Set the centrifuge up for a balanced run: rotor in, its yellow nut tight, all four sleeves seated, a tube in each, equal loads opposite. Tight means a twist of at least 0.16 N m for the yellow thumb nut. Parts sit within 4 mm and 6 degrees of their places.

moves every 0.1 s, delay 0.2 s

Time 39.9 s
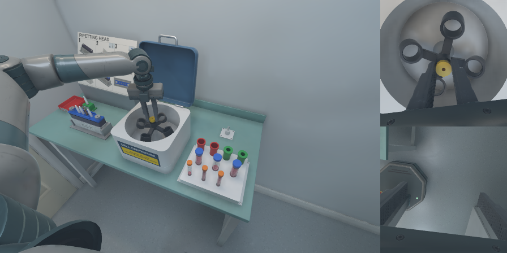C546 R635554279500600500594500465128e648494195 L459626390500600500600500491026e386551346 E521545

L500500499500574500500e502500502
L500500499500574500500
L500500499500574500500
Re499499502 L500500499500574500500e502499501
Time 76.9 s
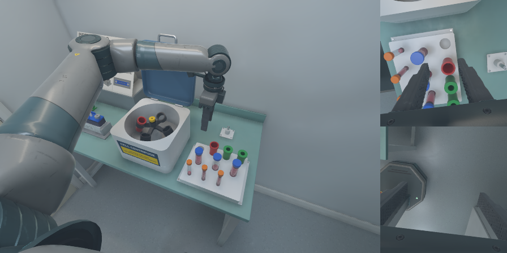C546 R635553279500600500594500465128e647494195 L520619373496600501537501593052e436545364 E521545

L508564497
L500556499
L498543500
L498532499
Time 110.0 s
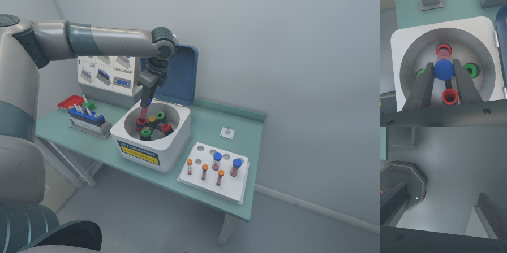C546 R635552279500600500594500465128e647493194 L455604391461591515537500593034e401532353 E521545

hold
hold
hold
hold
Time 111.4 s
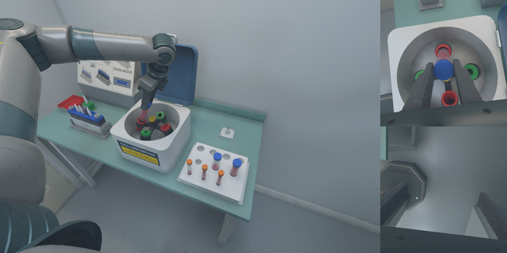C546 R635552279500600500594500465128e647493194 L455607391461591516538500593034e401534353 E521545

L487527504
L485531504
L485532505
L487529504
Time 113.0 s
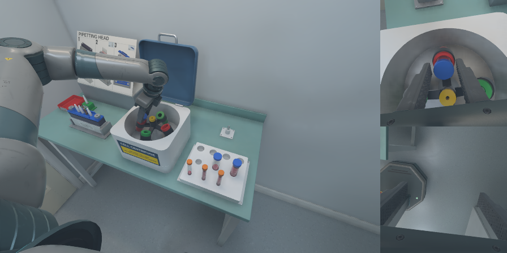C546 R635552279500600500594500465128e647493195 L446626394460590517538500593045e397543352 E521545

L503489497
L509478495e506488502
L522461489e512479504
L536450482500500499500e524473508
L555456473498500496500e531476511
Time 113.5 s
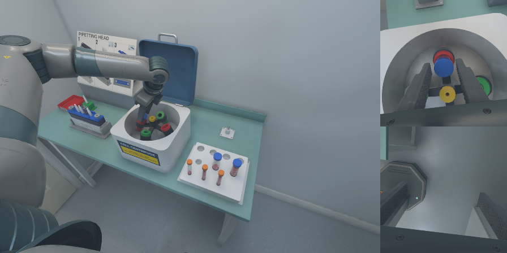C546 R635552279500600500594500465128e647493194 L448623394460590517538499593045e397542352 E521545

L570472464497500492500e541486515
L580489458495500490500e547494517
L584498455495500489500e553500518
L585502454495500489500e556502517
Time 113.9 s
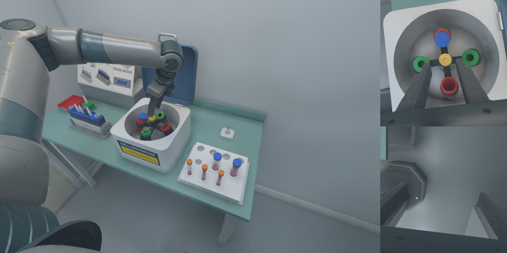C546 R635552279500600500594500465128e647493195 L465610386465592516538499593045e405534355 E521545

L586503453495500489500e557502515
L586503453495500488500
L586503453495500488500
L586503453495500488500
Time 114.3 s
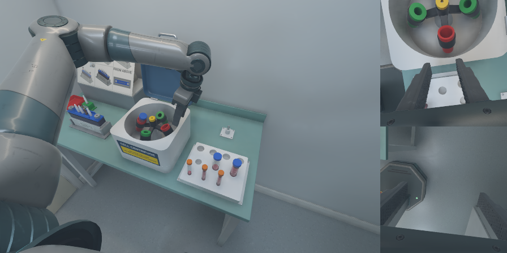C546 R635552279500600500594500465128e647493194 L492611371476596511538499593045e422534360 E521545

L584503455495500488503e562507505
L574503460495500489500e557492500
L561504466495500490500e549466493
L551504472496500491500e545449487
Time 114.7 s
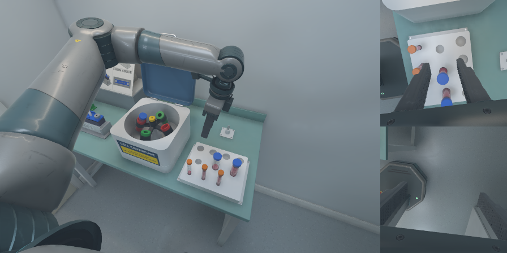C546 R635552279500600500594500465128e646493194 L519612357487599506538499593048e441536363 E521545

L547508475497500492500e547441481
L547521475497500493500e558446476
L545537477498500494500e566459474
L532554484e562477477
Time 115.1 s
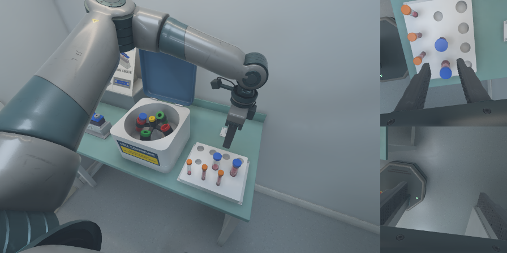C546 R635552278500600500594500465128e646493195 L537614348496600502538500593048e457523360 E521545

L518562492e556494481
L505559498e542504487
L500548500e532508491
L498535500e523509494
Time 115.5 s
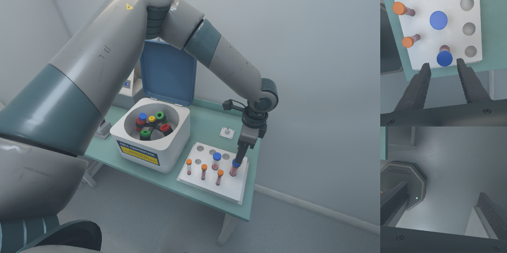C546 R635552279500600500594500465128e646493195 L547630343499600500538501593048e477513353 E521545

L498525500e517508496
hold
L499506500
hold
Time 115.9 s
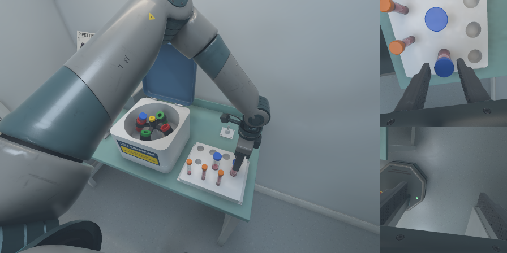C546 R635552279500600500594500465128e646493195 L547642343500600500538500593048e486515350 E521545

L499500499
hold
L499499499500500500481
hold
hold
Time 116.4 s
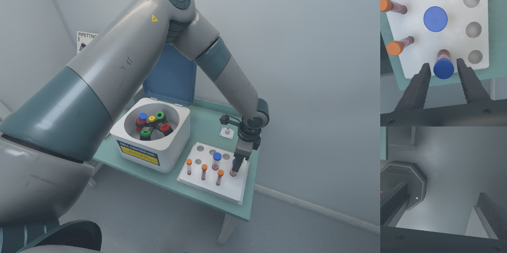C546 R635552279500600500594500465128e646493195 L547643343500600500538500593048e487515350 E521545

hold
L499499499500500499493
L498492499500500499504
L498483499
L499465500
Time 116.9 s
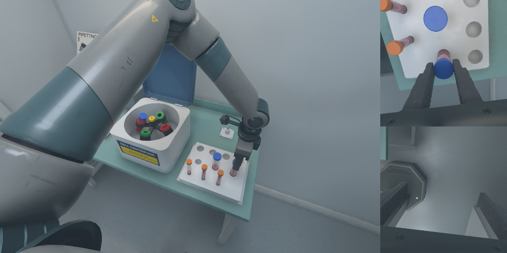C546 R635552279500600500594500465128e646493195 L547643343500600500538500593034e487515350 E521545

L499449499
L499432499e478462491
L498419499e474456488
L494412502e469455486
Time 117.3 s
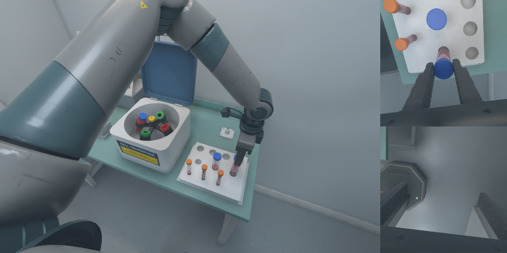C546 R635552279500600500594500465128e646493195 L547632343501600500538500593034e484510349 E521545

L488411505e463457487
L474420512499500499500
L457433521498500496500
L440453530497500493500
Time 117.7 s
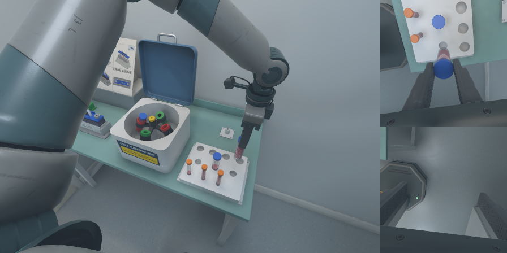C546 R635552279500600500594500465128e646493195 L546606344501600500538499593034e474495345 E521545

L429473536496500491500
L422488539496500491500e401517509
L420497540496500491500e403524504
L421500540496500492500e407529499
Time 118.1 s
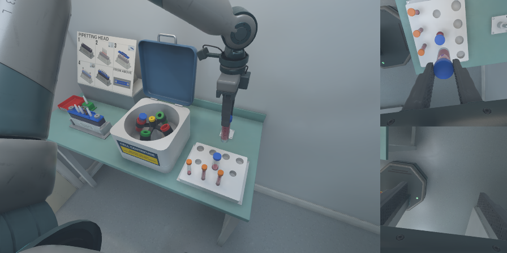C546 R635552279500600500594500465128e646493195 L528591353508600497538499593034e448490346 E521545

L421501540496500492500e407541497
L420501540496500492500e410550494
L419502541497500492500e414554489
L419502541497500491500e424556486
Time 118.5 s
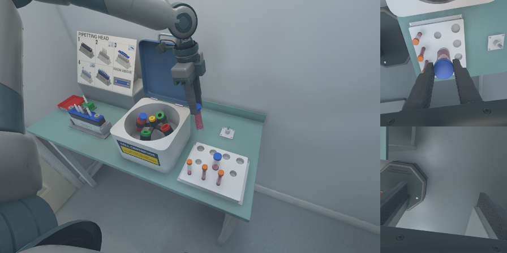C546 R635552279500600500594500465128e647493195 L504590366518598493538500593034e417498346 E521545

L420502541497500491500
L426505537496499491500
L434511533496499491500
L451523524496500492500
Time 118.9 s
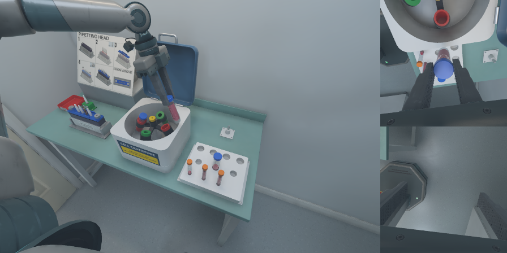C546 R635552279500600500594500465128e647493194 L479591379528595489538500592034e391516342 E521545

L467536516497500493500
L483539508498500495500
L493533503499500496500e496516501
L498521500
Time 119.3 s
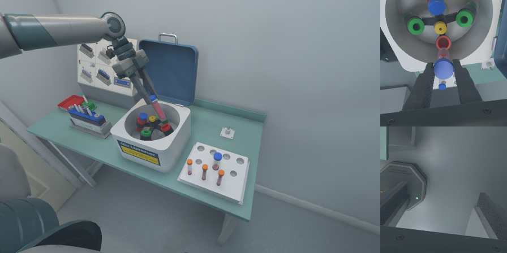C546 R635552279500600500594500465128e647493195 L464599387537592485538500593034e379527338 E521545

hold
hold
hold
hold
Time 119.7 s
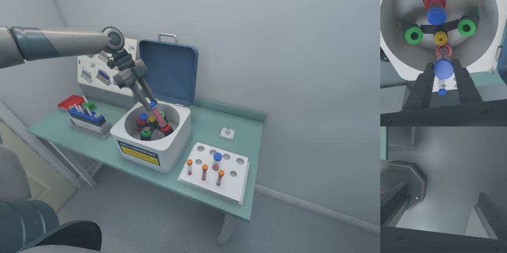C546 R635552279500600500594500465128e647493195 L462606388539591484538500593034e378532337 E521545

L502502498
L504505497
L506510496
L507514496
L509520495
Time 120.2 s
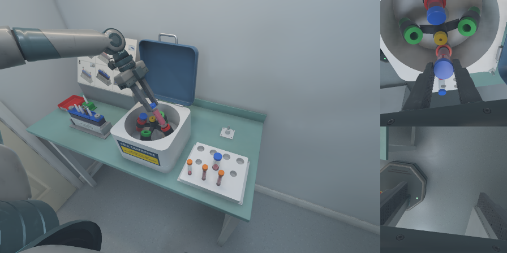C546 R635552279500600500594500465128e647493195 L463608388539591484538500593034e378532338 E521545

L512526494
L513531493
L514532493e512508511
L513529494
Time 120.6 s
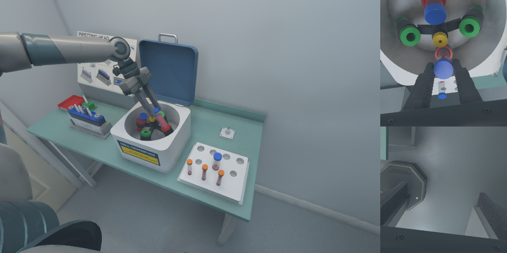C546 R635552279500600500594500465128e647493195 L466614387539591484538500593034e379534339 E521545

L511524494
L508518495
L505512496
L503506498
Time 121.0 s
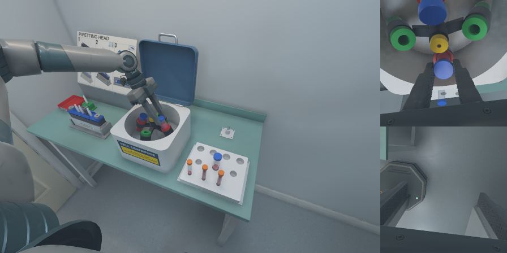C546 R635552279500600500594500465128e647493194 L470624385539591484538500592034e382536342 E521545

hold
L500500499
hold
hold
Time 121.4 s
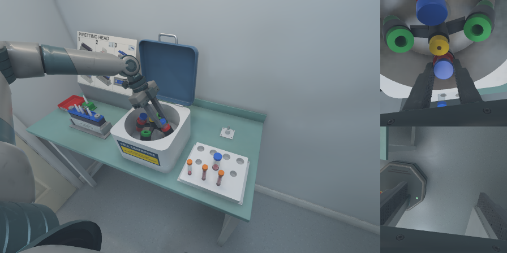C546 R635552279500600500594500465128e647493195 L471626384539591484538500593034e383538343 E521545

L499499499500500500511
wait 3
L498495500
L495487501
L490472502
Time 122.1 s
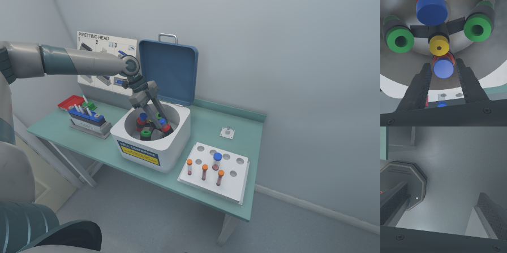C546 R635552279500600500594500465128e647493195 L471626384539591484538500593045e383538343 E521545

L486453502
L493450493504511503500e498478494
L508463478510528509500e516472506
L527481463516545515500e537468519
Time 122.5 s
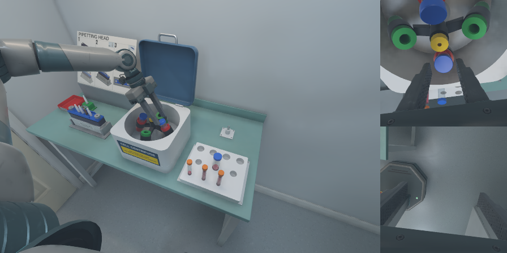C546 R635552279500600500594500465128e647493194 L469620385539591484538500593045e381536341 E521545

L542495453520555519500e555466528
L550500448521558519500e565465530
L554502446520558517500e573465529
L555502443516555512495e576471526
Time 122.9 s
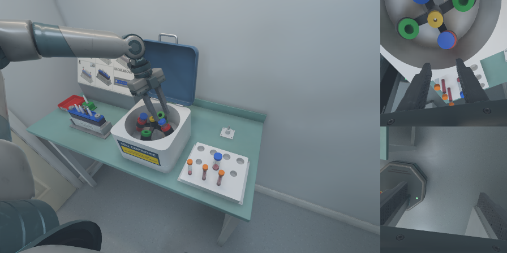C546 R635552279500600500594500465128e647493195 L475611377522597486570495571045e389527344 E521545

L558502442510550507500e574479523
L560504440505547503495e572488520
L561507440501547500500e572497518
L556518444500542500500e569505517
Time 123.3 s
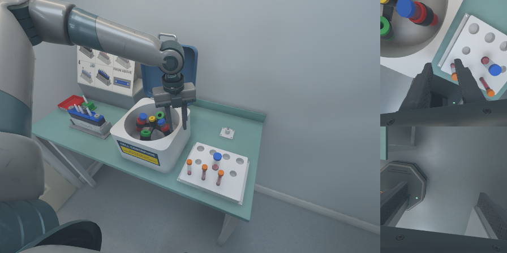C546 R635552279500600500594500465128e647493195 L492612360501600499599500517040e411516353 E521545

L547532453499532499500e566516515
L533547466499520499500
L518557479
L507557490
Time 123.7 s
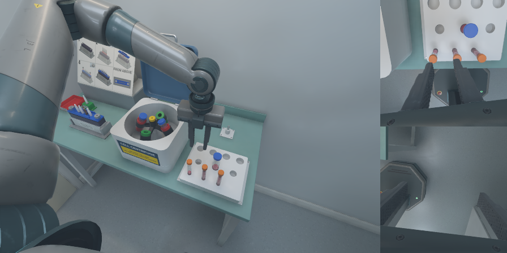C546 R635552279500600500594500465128e647493195 L510616342499600501596501471036e434516358 E521545

L501550496
L499539499
L499529499
L499519499e506512502
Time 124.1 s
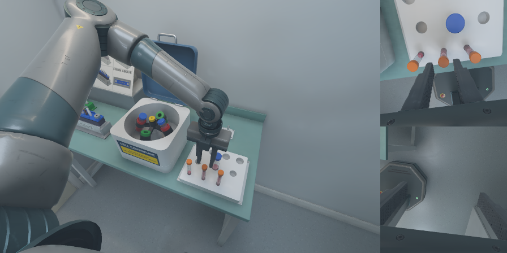C546 R635552279500600500594500465128e646493195 L515634337499600500593500463036e443528362 E521545

Le503506501
hold
hold
hold
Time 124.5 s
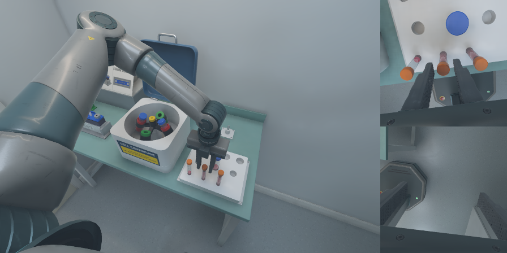C546 R635552279500600500594500465128e647493195 L515642337500600500593500463036e445533363 E521545

hold
hold
L499500499500500500480
hold
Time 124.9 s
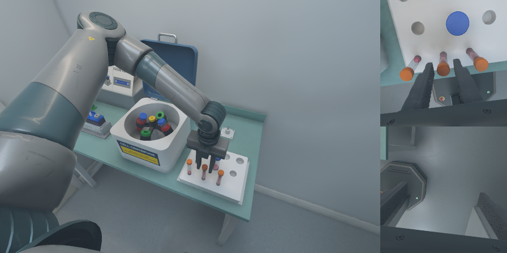C546 R635552279500600500594500465128e647493195 L515642337500600500593500463036e445533363 E521545

hold
hold
L498495500
L498486500500500500493
L499472500500500500504
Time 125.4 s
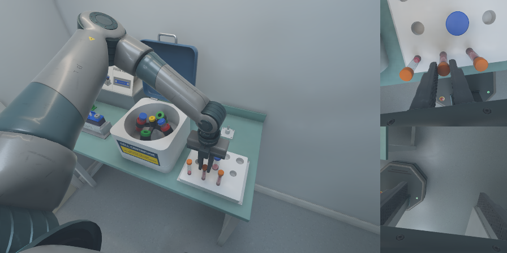C546 R635552279500600500594500465128e647493195 L515642337500600500593500463021e445533363 E521545

L499456499
L499441499e489460490
L499427499e484452487
L498419501e482448483
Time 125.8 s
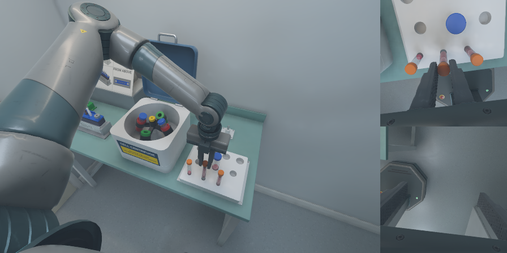C546 R635552279500600500594500465128e647493194 L515633337500600500593500463021e444529362 E521545

L494415503
L485419511499500501500
L473427521497500501500
L459443534493500503500
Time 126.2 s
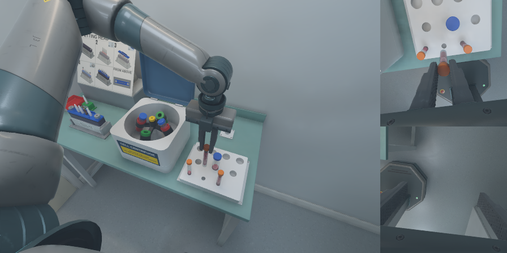C546 R635552279500600500594500465128e646493195 L514608338500600500593500463021e438513357 E521545

L447462545490500504500e446504490
L439480551488500505500e450515493
L435492555488500505500e455520495
L434499556489500505500e462522496
